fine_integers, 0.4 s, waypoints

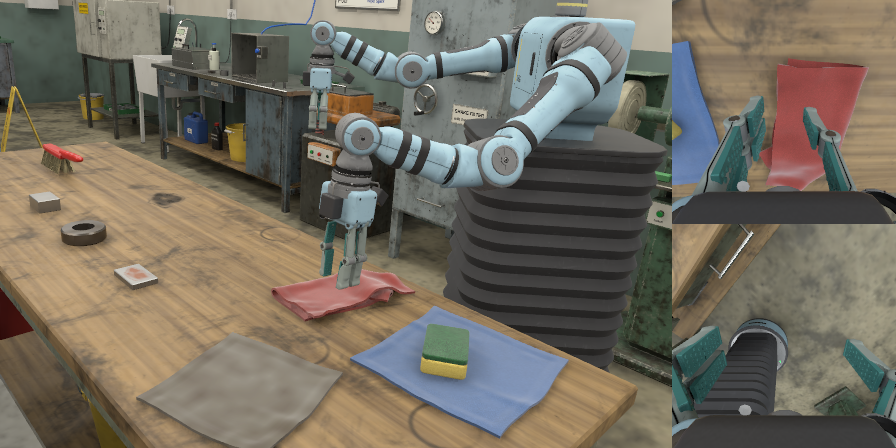R 553 -212 208, 0 0 -100, 0 -100 0, 120. L 473 431 80, 8 5 -100, 71 -70 2, 43. Camera 462 1321 484, 2 -94 -34, -100 -4 5
55323,-21199,20761,31403,2,7,11994,47336,43063,7967,-28788,-11998,-1478,4266

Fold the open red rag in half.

55265,-21189,20795,31409,-6,-19,12000,48856,44881,8062,-29218,-9408,-1531,4262
